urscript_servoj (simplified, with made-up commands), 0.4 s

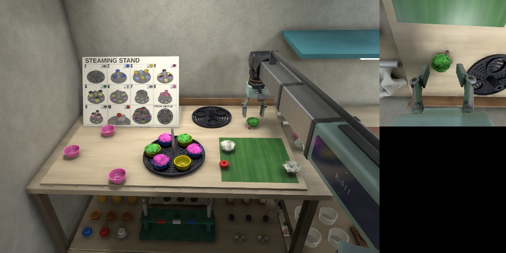R joints 62 89 183 187 1 -89 3, 439 -732 873, 1 1 -100, 90 43 1, 61. Torso joints 630. Base. Camera 272 268 1456, 35 -76 -55, -91 -40 -3
servoj([1.0851, 1.5479, 0.183, 0.187, 0.0093, -1.5514, 0.0444])
rq_move(93)
set_torso([0.630])
set_base([0.000, 0.000, 0.0000])

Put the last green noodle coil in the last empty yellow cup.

servoj([1.0907, 1.5376, 0.183, 0.187, 0.0041, -1.5366, 0.0421])
